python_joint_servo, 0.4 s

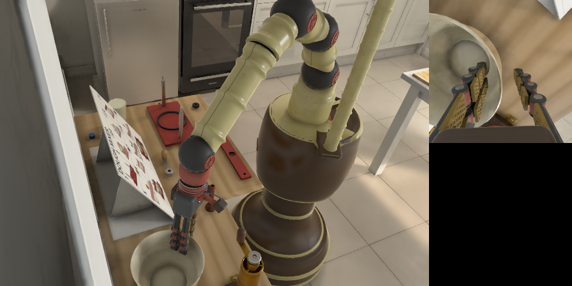R joints -57 34 18 75 3 43 75, 416 622 90, 6 15 -99, -34 -93 -16, 42. Torso joints 146. Base. Camera 344 1164 912, 3 -75 -66, -99 -10 7
arm.servo_j([-1.002, 0.592, 0.321, 1.309, 0.049, 0.757, 1.317])
arm.gripper.move(0.042)
torso.move(0.146)
base.move(0.000, 0.000, 0.000)

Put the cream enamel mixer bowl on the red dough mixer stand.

arm.servo_j([-1.002, 0.598, 0.322, 1.306, 0.049, 0.752, 1.317])
arm.gripper.move(0.000)
